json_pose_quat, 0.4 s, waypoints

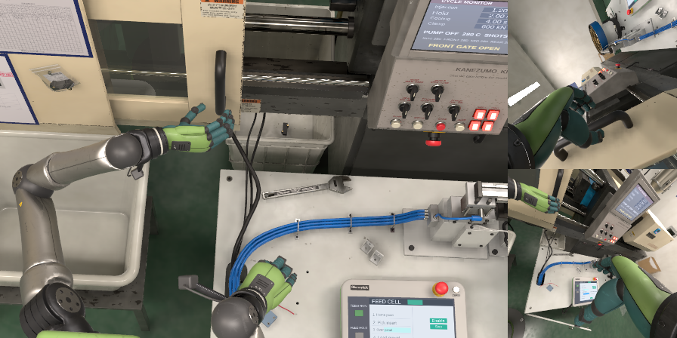R 391 0 1451, 0 0 -100, 90 44 0, 96, tips 15 -12 123, 21 106 124, 4 106 125, -13 107 122, -28 104 102. L 547 407 1323, 85 48 -21, -49 87 1, 48, tips 15 -16 124, 21 -79 125, 4 -79 125, -12 -78 122, -28 -80 109. Camera 133 -296 2916, 24 32 -92, 84 -54 4
{"right": {"position": [0.391, 0.000, 1.451], "rotation": [0.000, -0.531, -0.847, 0.000], "gripper": 0.096, "thumb": [0.015, -0.012, 0.123], "index": [0.021, 0.106, 0.124], "middle": [0.004, 0.106, 0.125], "ring": [-0.013, 0.107, 0.122], "little": [-0.028, 0.104, 0.102]}, "left": {"position": [0.547, 0.407, 1.323], "rotation": [0.606, -0.194, 0.754, 0.162], "gripper": 0.048, "thumb": [0.015, -0.016, 0.124], "index": [0.021, -0.079, 0.125], "middle": [0.004, -0.079, 0.125], "ring": [-0.012, -0.078, 0.122], "little": [-0.028, -0.080, 0.109]}}

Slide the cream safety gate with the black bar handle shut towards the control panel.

{"left": {"position": [0.577, 0.425, 1.320], "rotation": [0.607, -0.194, 0.753, 0.161], "gripper": 0.032, "thumb": [0.015, -0.024, 0.125], "index": [0.021, -0.069, 0.125], "middle": [0.004, -0.070, 0.125], "ring": [-0.012, -0.069, 0.122], "little": [-0.028, -0.070, 0.109]}}
